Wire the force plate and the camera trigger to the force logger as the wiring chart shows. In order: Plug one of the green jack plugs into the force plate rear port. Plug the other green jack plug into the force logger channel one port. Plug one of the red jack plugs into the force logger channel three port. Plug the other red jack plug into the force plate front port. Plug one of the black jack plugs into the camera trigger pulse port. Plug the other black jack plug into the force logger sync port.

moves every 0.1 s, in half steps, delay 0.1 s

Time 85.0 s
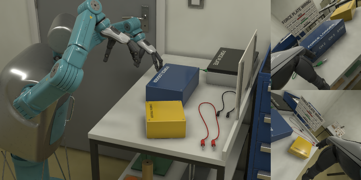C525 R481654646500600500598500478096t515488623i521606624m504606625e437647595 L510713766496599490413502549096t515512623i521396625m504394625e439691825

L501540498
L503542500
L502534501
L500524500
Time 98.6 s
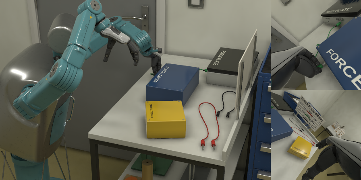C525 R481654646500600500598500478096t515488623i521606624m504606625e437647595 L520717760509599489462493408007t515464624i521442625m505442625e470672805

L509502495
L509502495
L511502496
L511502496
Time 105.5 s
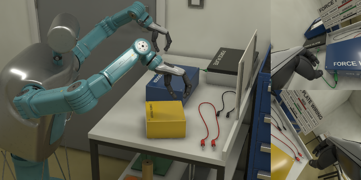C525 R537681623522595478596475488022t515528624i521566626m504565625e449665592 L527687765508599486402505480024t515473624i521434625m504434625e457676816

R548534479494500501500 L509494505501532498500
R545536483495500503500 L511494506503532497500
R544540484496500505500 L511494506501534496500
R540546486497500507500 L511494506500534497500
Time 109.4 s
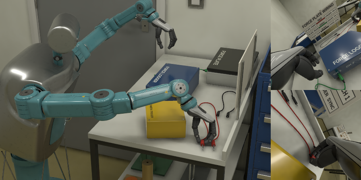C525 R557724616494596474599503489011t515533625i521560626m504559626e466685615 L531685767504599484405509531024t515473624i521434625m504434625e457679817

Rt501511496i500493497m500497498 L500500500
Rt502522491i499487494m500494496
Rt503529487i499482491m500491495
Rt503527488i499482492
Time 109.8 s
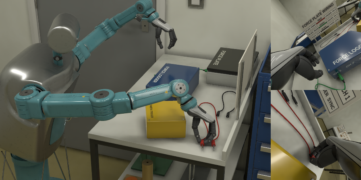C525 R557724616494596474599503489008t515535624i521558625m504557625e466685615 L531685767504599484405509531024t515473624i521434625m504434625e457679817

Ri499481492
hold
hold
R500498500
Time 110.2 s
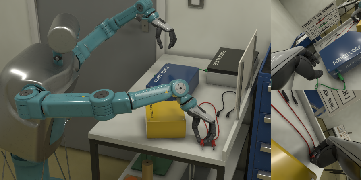C525 R557724616494596474599503489007t515536624i520558625m503557625e466685615 L531685767504599484405509531024t515473624i521434625m504434625e457679817

R501492498
R501484498
R499478502
R499472502500500497500
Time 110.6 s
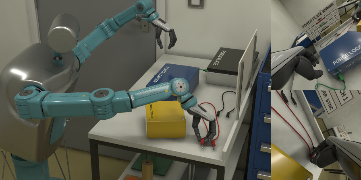C525 R557722616494596474599504489007t515536624i520558625m503557625e466684616 L531685767504599484405509531024t515473624i521434625m504434625e457679817

R499466504499500494500
R498452509499500489500e489474478
R496442517499498486500e487470474
R495440532498496483500e486472476
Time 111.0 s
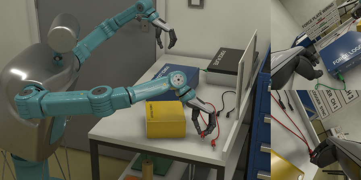C525 R557714617499596474599498489007t515536624i520558625m503557625e465681614 L531685767504599484405509531024t515473624i521434625m504434625e457679817

R496448546500494482500
R496454556501492483500
R495460560500492484500
R493468566499490486500
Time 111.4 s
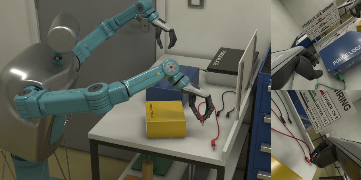C525 R557702629514595474599484495007t515536624i520558625m503557625e462675610 L531685767504599484405509531024t515473624i521434625m504434625e457679817

R489472568500488487500
R486476568500486490500
R484478567501486493500e498482509
R480482569501486496500e500486510
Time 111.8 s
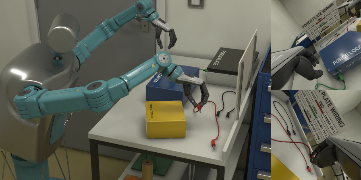C525 R554697643524594475597476504007t515536624i520558625m503557625e462673611 L531685767504599484405509531024t515473624i521434625m504434625e457679817

R477484569501484498500e501486514
R477488569500484500500e505490519
R474488569499482502500
R471494567499482504500
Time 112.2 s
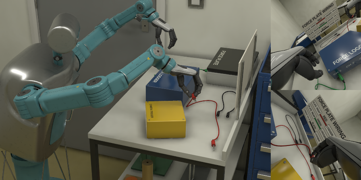C525 R550694656527594477596475514007t515536624i520558625m503557625e462671613 L531685767504599484405509531024t515473624i521434625m504434625e457679817

R470494563499482504500
R461494561499482504500
R454496560499480504500
R449498554499480504500
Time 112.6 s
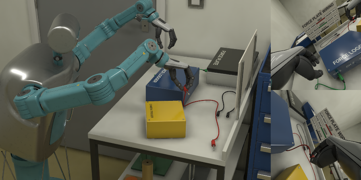C525 R543693669527594480594478526007t515536624i520558625m503557625e463670616 L531685767504599484405509531024t515473624i521434625m504434625e457679817

R447498547498480506500e495490496
R442500540499480507500e494486492
R438502538498480506500e495492491
R435502535498480506500e494496488
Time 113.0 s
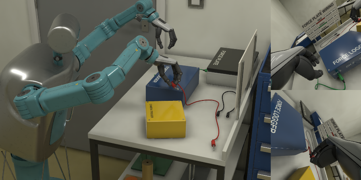C525 R531692679527595483590482540007t515536624i520558625m503557625e462668616 L531685767504599484405509531024t515473624i521434625m504434625e457679817

R432502533498480506500
R432500527498480506500
R433502523497482507500t502525489m501492497
R433504523497480507500
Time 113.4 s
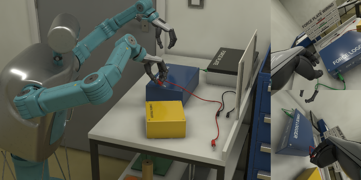C525 R517693685526595485584486553007t515536624i520558625m503557625e461667613 L531685767504599484405509531024t515473624i521434625m504434625e457679817

R433506528498480506500
R437510534496480505500e499494504
R440514539495478506500e501494511
R445518545497476507500e505498517
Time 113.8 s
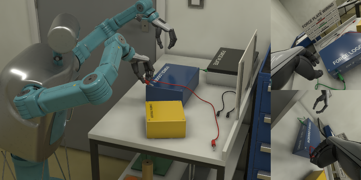C525 R504694692524596486575490565007t515536624i520558625m504557625e460667612 L531685767504599484405509531024t515473624i521434625m504434625e457679817

R454520550498478506500e510504529
R465524556496478505500
R472526563496478505500
R484528564497480503500
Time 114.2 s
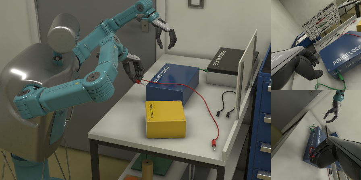C525 R494699703523596487564495577007t515536624i520558625m504557625e462667617 L531685767504599484405509531024t515473624i521434625m504434625e457679817

R493530566497482503500
R500532567497482503500e504492552
R503534567497482503500e497478552
R505534563499482502500e494476552
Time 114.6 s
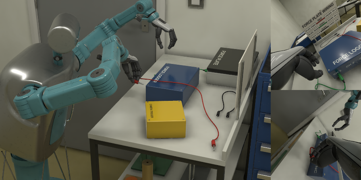C525 R493706718522597488552499586007t515536624i520558625m504557625e464667631 L531685767504599484405509531024t515473624i521434625m504434625e457679817

R506538559499482502500e494482552
R513542554500482500500
R519542546501484498500t503527489m501491496
R524536530500488500500
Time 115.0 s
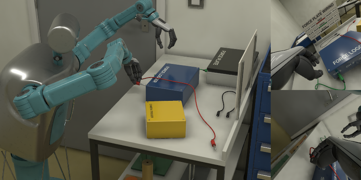C525 R495714729523597489542500591007t515536624i520558625m504557625e463666639 L531685767504599484405509531024t515473624i521434625m504434625e457679817

R524524515500494500500
R515510504
R504504501501498498500
hold
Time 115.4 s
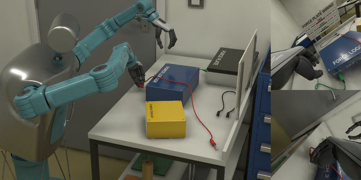C525 R499718732523597490538500592007t515536624i520558625m504557625e465671643 L531685767504599484405509531024t515473624i521434625m504434625e457679817

R500500500
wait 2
R501498498498500499500
R504498498
R507498495498500496500
R509498495498500496500
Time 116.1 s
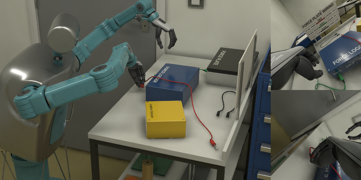C525 R499718732524596490538500593007t515536624i520558625m504557625e465671643 L531685767504599484405509531024t515473624i521434625m504434625e457679817

R511496493498500496500
R511496493498500496500
R509498495
R507500498
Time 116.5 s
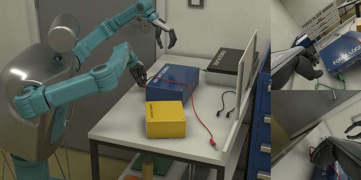C525 R502717730527595488537500593007t515536624i520558625m504557625e465670642 L531685767504599484405509531024t515473624i521434625m504434625e457679817

hold
hold
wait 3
R503502500
R504502498
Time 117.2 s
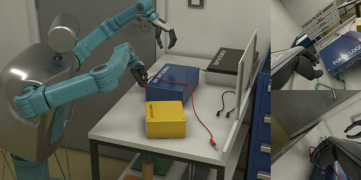C525 R503717730528595489538500593007t515536624i520558625m504557625e465671642 L531685767504599484405509531024t515473624i521434625m504434625e457679817

R505502497
R505500497
R505500497
R505500497
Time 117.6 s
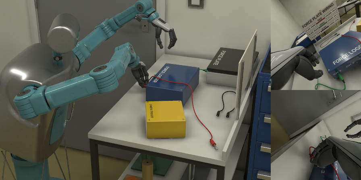C525 R503717730528595488537500593007t515536624i520558625m504557625e465671642 L531685767504599484405509531024t515473624i521434625m504434625e457679817

R504500498
R504500498
R504500498
R504500498
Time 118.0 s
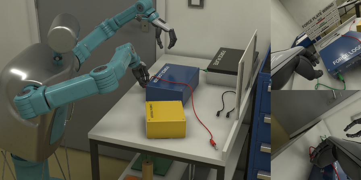C525 R504717729528595488537500593007t515536624i520558625m504557625e465671642 L531685767504599484405509531024t515473624i521434625m504434625e457679817

R506500499
R507500498
hold
hold
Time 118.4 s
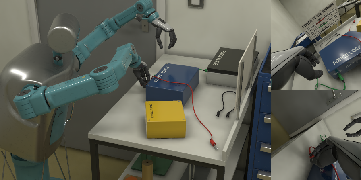C525 R505717729528595488538500593007t515536624i520558625m504557625e465672642 L531685767504599484405509531024t515473624i521434625m504434625e457679817

hold
R504500498
R508502499
R510502498
R511502496
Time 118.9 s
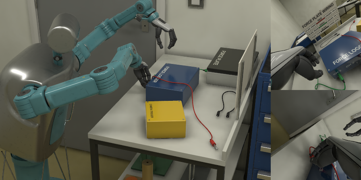C525 R506718729527595489537500593006t516536624i520558625m504557625e465672642 L531685767504599484405509531024t515473624i521434625m504434625e457679817

R513500493
R515502491
R512502494
R512502494e498496496
